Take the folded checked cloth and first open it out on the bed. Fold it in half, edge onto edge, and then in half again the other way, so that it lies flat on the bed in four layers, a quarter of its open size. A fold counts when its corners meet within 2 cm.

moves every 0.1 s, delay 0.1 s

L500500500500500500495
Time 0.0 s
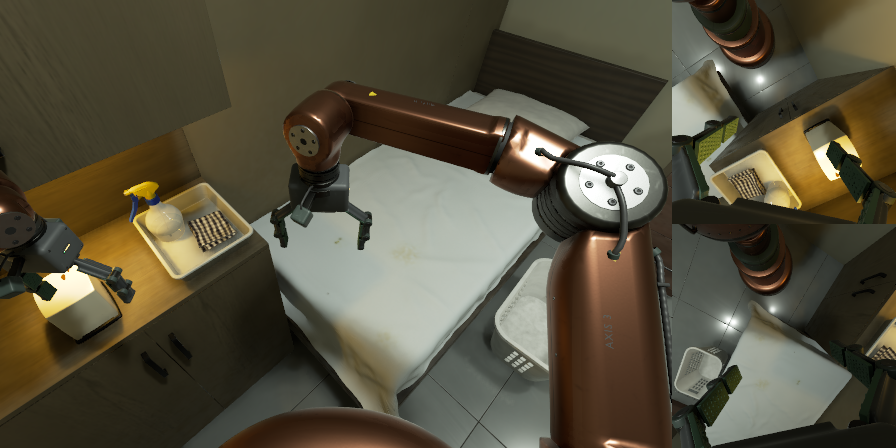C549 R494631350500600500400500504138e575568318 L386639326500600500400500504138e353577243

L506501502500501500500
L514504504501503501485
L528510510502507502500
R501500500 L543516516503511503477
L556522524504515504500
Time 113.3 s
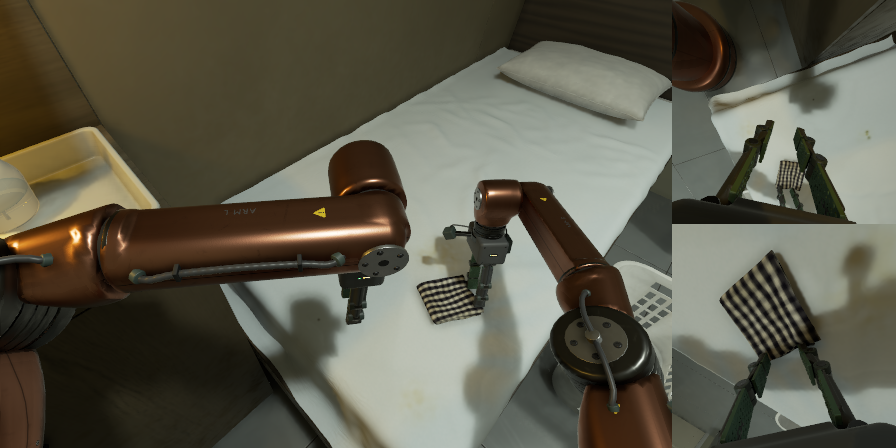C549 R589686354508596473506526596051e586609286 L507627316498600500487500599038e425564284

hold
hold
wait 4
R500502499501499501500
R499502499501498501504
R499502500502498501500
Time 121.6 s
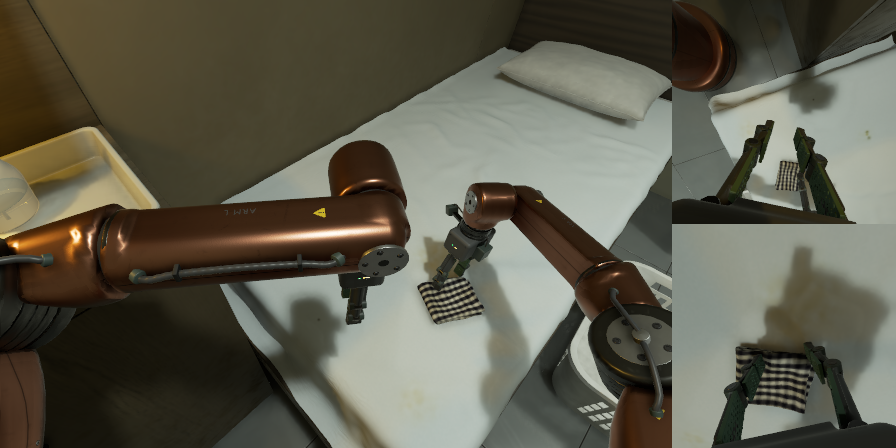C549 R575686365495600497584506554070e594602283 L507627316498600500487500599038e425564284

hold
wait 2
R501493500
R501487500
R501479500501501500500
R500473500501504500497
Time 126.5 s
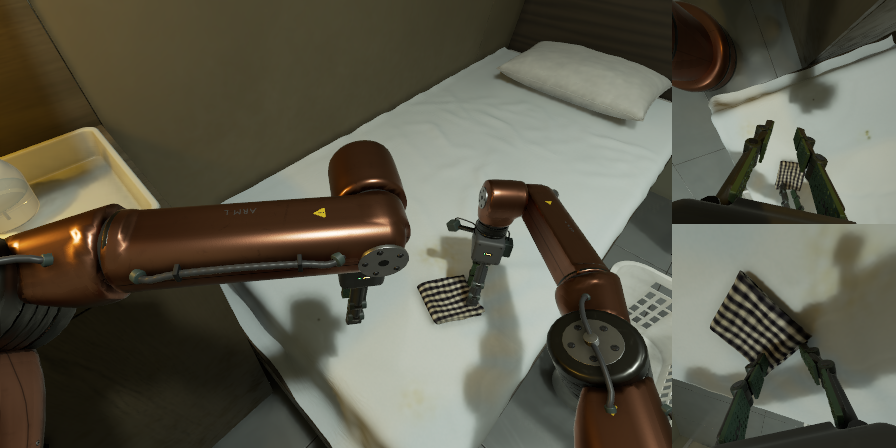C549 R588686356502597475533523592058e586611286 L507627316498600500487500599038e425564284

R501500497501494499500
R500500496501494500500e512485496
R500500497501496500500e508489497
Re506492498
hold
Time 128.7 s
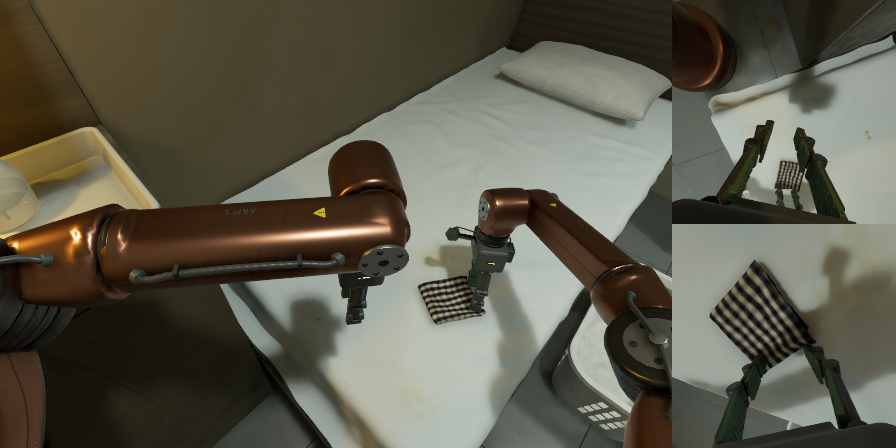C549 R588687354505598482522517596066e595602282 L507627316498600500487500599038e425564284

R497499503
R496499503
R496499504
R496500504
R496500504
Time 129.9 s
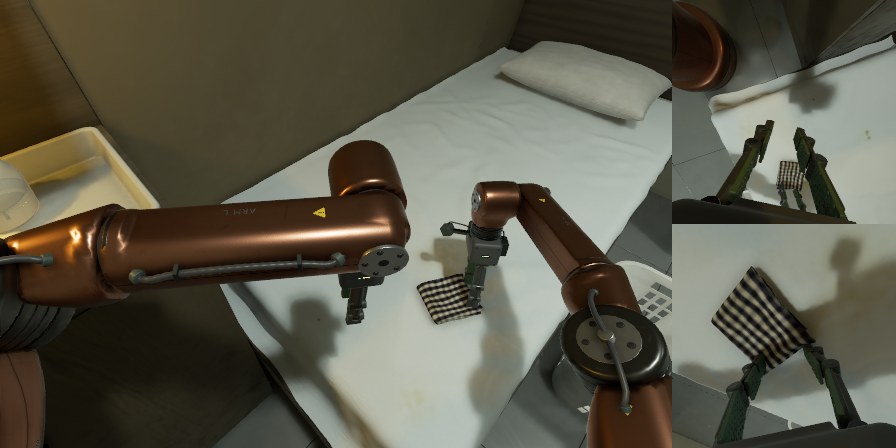C549 R587686356506597478521520596066e589606285 L507627316498600500487500599038e425564284

R500478500504511499500
R495473500506517498497
R486476500507525497500
R476483501508531497500
R469489501507534497500
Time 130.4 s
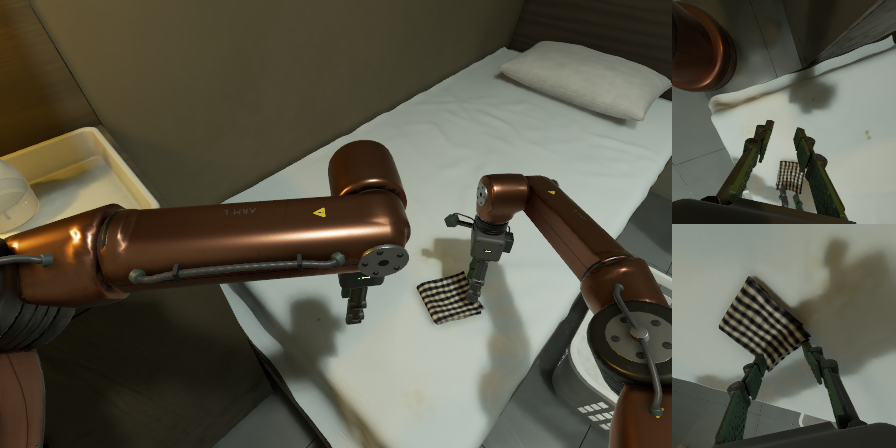C549 R585679356505598483540514590063e594597283 L507627316498600500487500599038e425564284

R467491502507536497500
R465492502507536498500
R465493502507537498500
R466494502507537499497e498484498
R466493502507536499500
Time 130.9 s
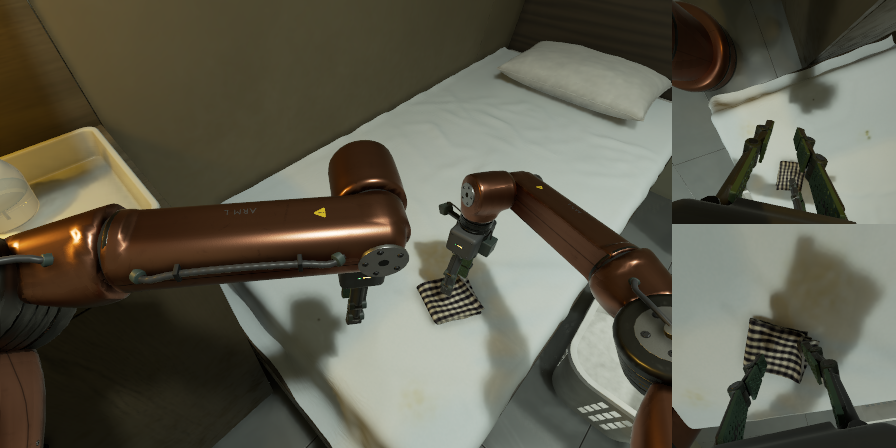C549 R572676357502600491579504562063e595591281 L507627316498600500487500599038e425564284

R467493501506535500500
R468493501506534501500
R473495501505529501500
R479496501504522501500
R488497500502513501500
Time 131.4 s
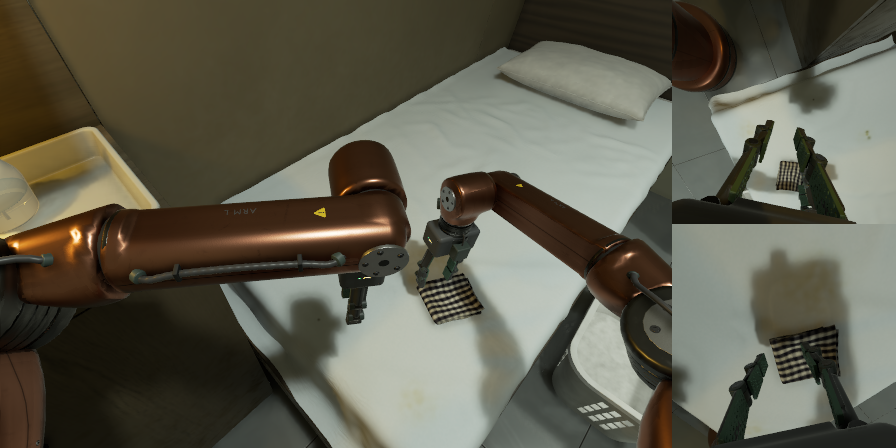C549 R559673358500600499598500521060e593586281 L507627316498600500487500599038e425564284

hold
hold
R499499500
hold
hold
hold
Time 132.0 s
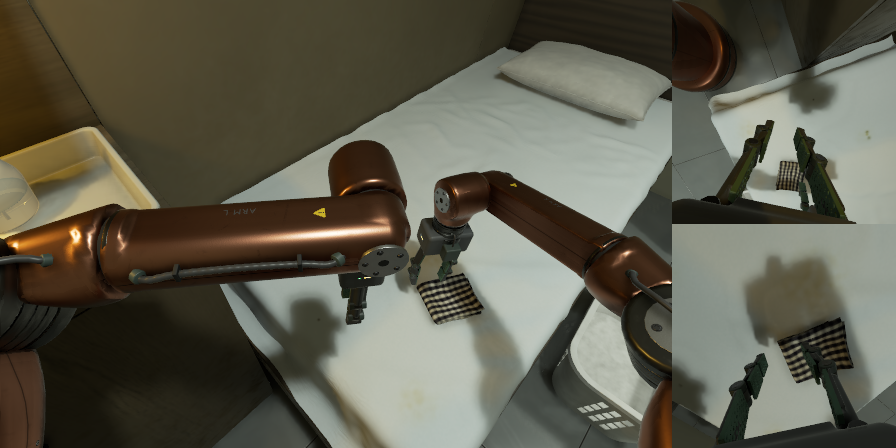C549 R557673358499600500599501513060e593586281 L507627316498600500487500599038e425564284

R500507500
R500514500
R500522500500500499500
R500526500
R500523500
R500519500
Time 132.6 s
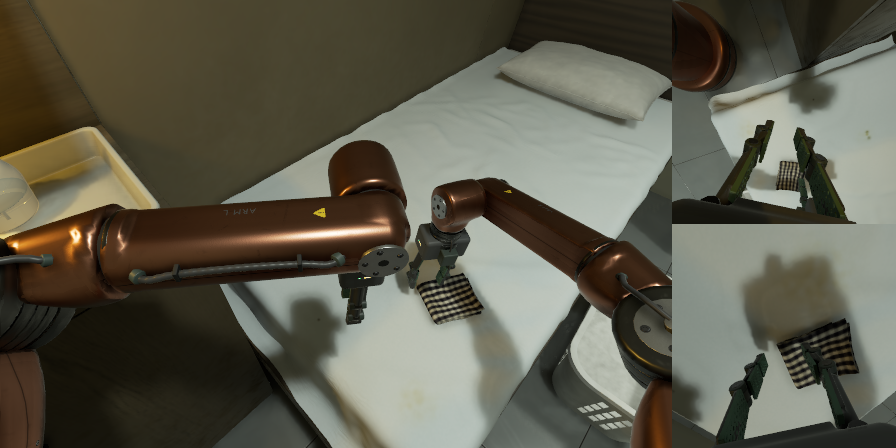C549 R557680358500600500599500513060e592590282 L507627316498600500487500599038e425564284

R500515500
R500512500
R499508500
R498505500
R497501500
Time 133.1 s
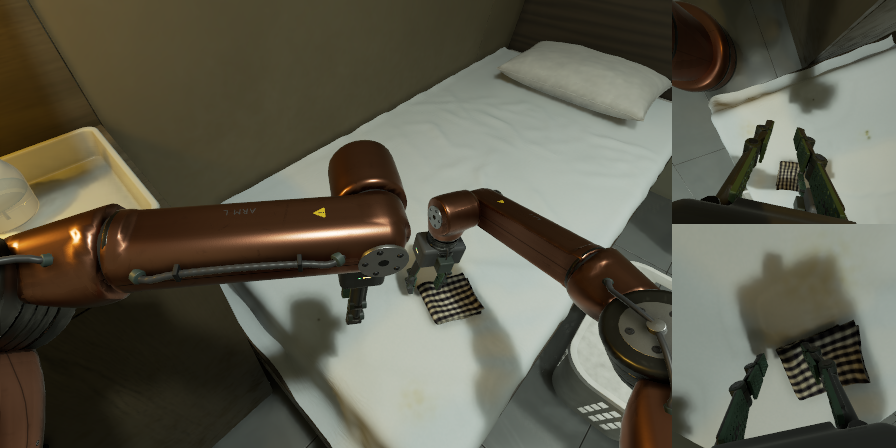C549 R557685358500600500599500513060e591593283 L507627316498600500487500599038e425564284

R496500500
R496500500
hold
R497500500
hold
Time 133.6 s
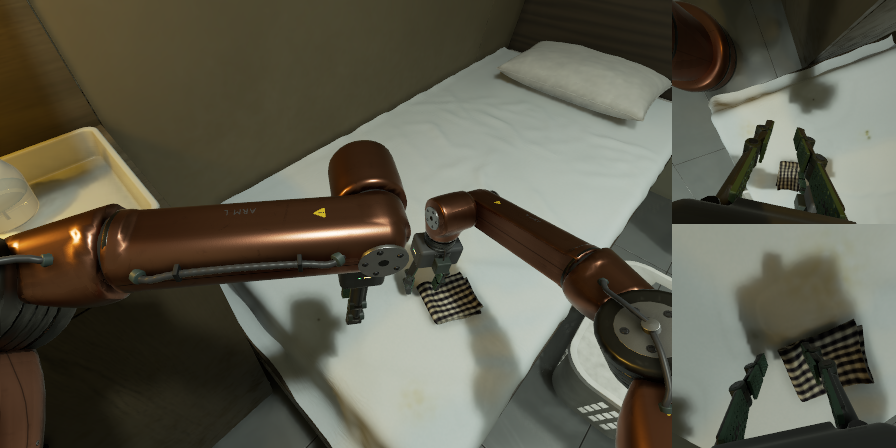C549 R556685359500600500599500513061e591593283 L507627316498600500487500599038e425564284

hold
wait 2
R499499499
R497499499501500501500
R496499498
R496500498
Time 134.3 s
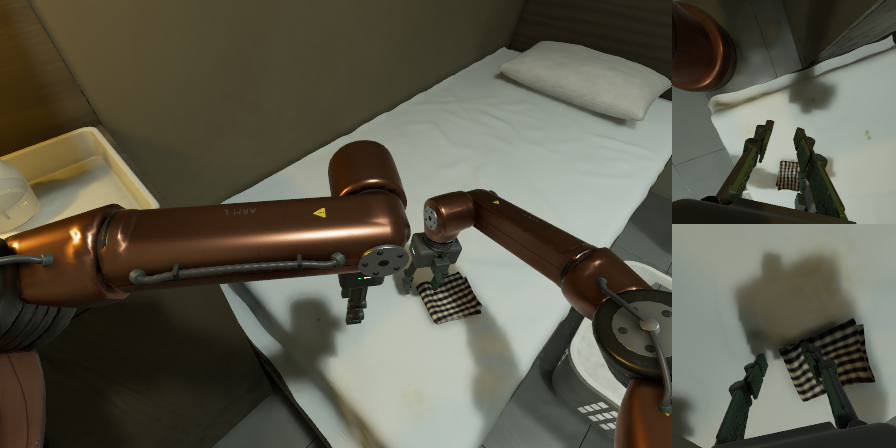C549 R555685359500600500599500513061e591593283 L507627316498600500487500599038e425564284

R495500498
R495500498
hold
hold
hold
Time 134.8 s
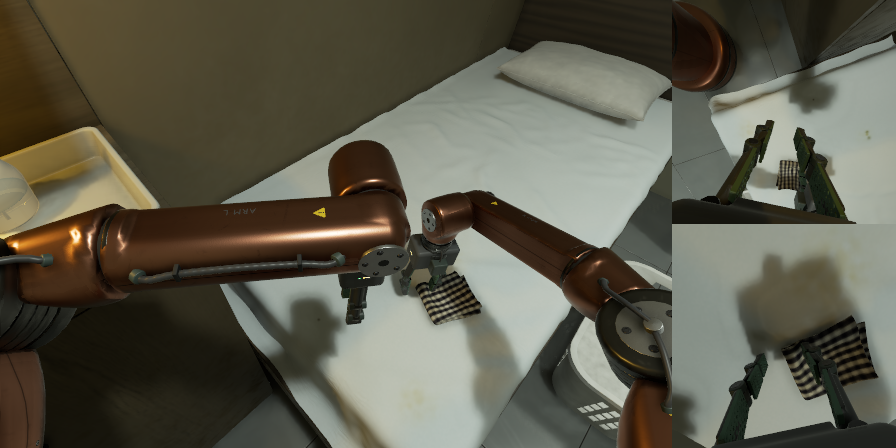C549 R554685358500600501599500513060e591592283 L507627316498600500487500599038e425564284

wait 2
R499500499499500500500
R498500498
R497500498
R497499498
R498497498
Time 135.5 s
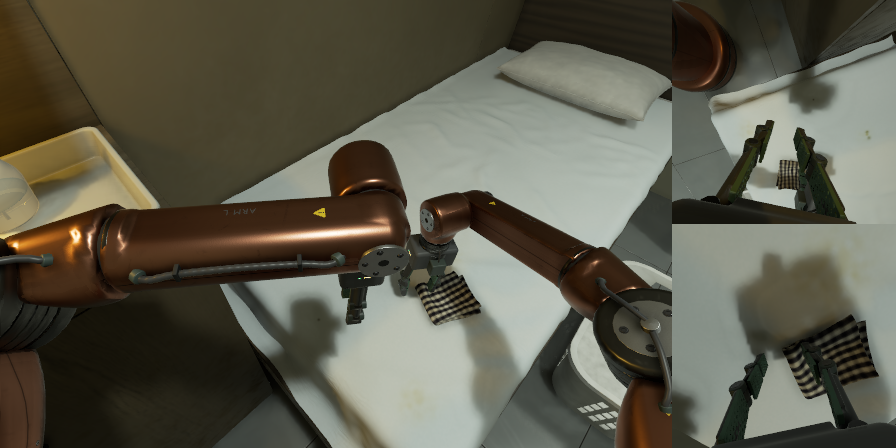C549 R553685358500600500599500513061e590592283 L507627316498600500487500599038e425564284

R499496498
R501496499
R503497499
R504499500
R505499500
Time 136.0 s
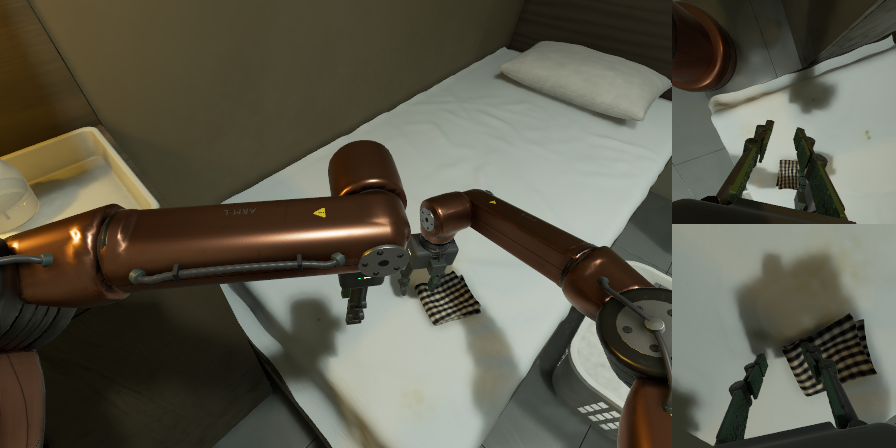C549 R553684357500600500599500513060e591592283 L507627316498600500487500599038e425564284

R505500500
R505499500
R504500499
hold
hold
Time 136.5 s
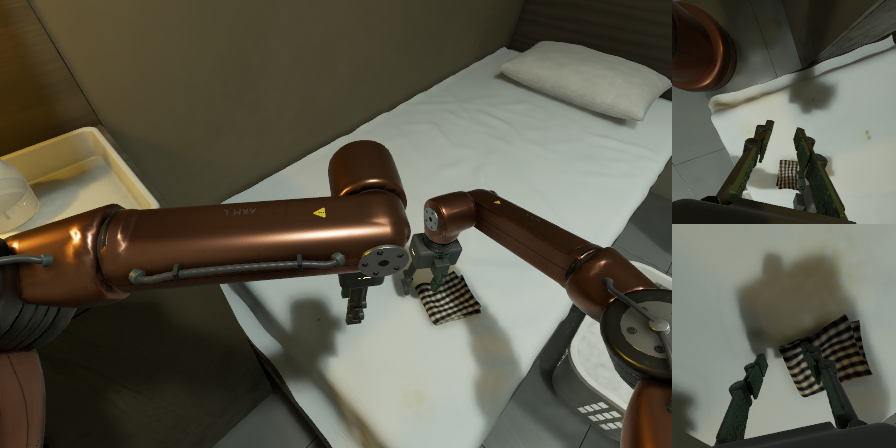C549 R555684357500600500599500513060e592592283 L507627316498600500487500599038e425564284

hold
R500499500
hold
R500499500
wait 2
R500493500
R502486500500500500496
R509480502500501502500
R518478505500502505491
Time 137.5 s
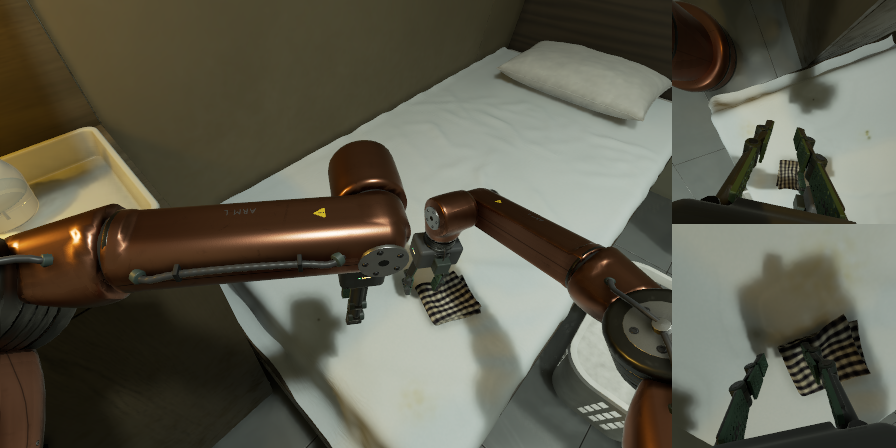C549 R555682357500600500599500513058e592590282 L507627316498600500487500599038e425564284

R532480509500504508500e520499492
R543482513499505511493e523506490
R551484514499506512500
R550485514499506512496
R543488512499505510500
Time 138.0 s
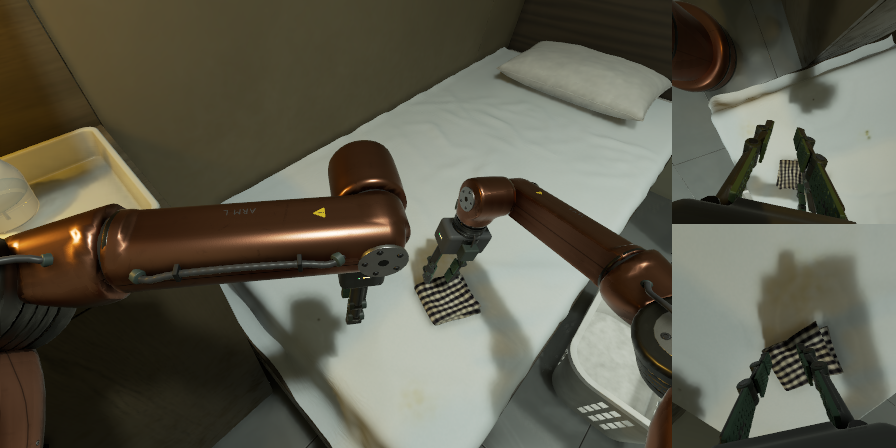C549 R569675361488599499599512507045e600593279 L507627316498600500487500599038e425564284

R532491509500503508500
R519494506500502505500
hold
hold
R501499500
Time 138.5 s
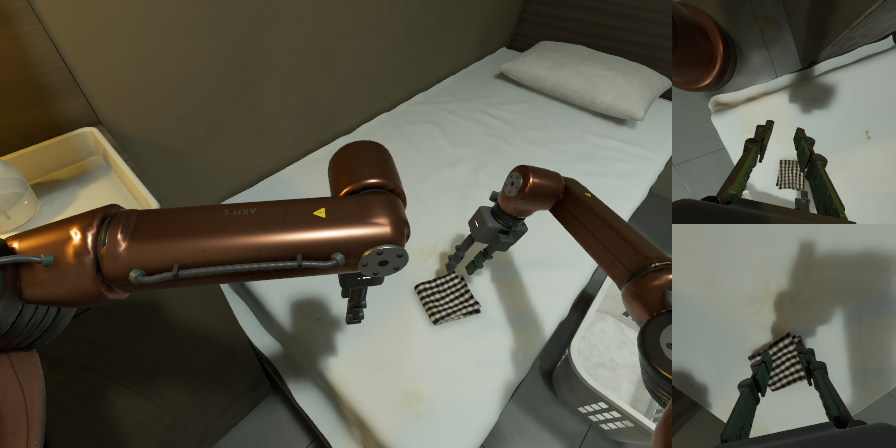C549 R579672364479598499598521504043e602597279 L507627316498600500487500599038e425564284

hold
hold
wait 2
R499508499500500499500
R499517499500501498500
R499527498
